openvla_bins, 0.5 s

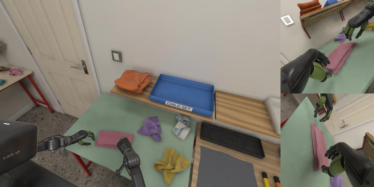R -100 350 901, 12 32 94, -72 -63 30, 30, tips 15 24 124, 21 69 125, 4 69 125, -12 70 121, -27 72 109. L -335 326 929, 46 57 69, -61 76 -22, 22, tips 16 -28 124, 21 -66 125, 4 -65 125, -13 -66 122, -28 -68 109. Base. Camera 923, 0 -75 -67

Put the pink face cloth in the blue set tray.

132 113 104 128 128 128 81 128 128 128 128 128 128 128 128 128 128 128 128 128 128 128 120 109 110 128 128 128 58 128 128 128 128 128 128 128 128 128 128 128 128 128 128 128 128 128 128
